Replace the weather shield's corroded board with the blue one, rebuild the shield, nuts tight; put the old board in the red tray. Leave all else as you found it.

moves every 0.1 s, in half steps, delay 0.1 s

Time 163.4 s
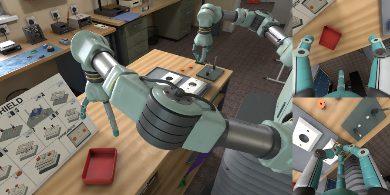C538 R566626488500600500590500457010t500490646i513507647m487507647e632578496 L464606365500600500554500584142t500582647i571459647m429459647e510557311

R378498400499468502500
R375500400499468502500
R374502401499468502500
R374502404502468501500i488497494
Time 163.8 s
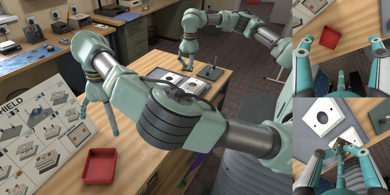C538 R547626473500600500596499473010t500490646i513507647m487507647e615577490 L464606365500600500554500584142t500582647i571459647m429459647e510557311

R377500404500470500500t500505498i487496494m513496494
R381496405500470503500i486496493m514496493
R396494418500474503500t500506497i485496493m515495493
R417494434500478503500
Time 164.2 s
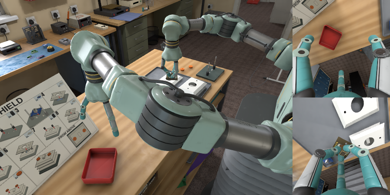C538 R524626456501600500600499492010t500491646i513507647m487507647e592575475 L464606365500600500554500584142t500582647i571459647m429459647e510556311

R444496457500484503500
R467496474
R487496491
R497498497500498500500
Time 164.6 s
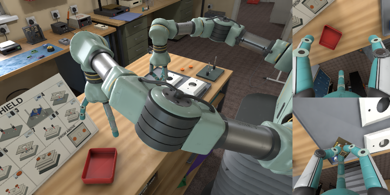C538 R512626446500600500600500503009t500491646i513507647m487507647e581574463 L464606365500600500554500584142t500582647i571459647m429459647e510556311

hold
hold
hold
hold
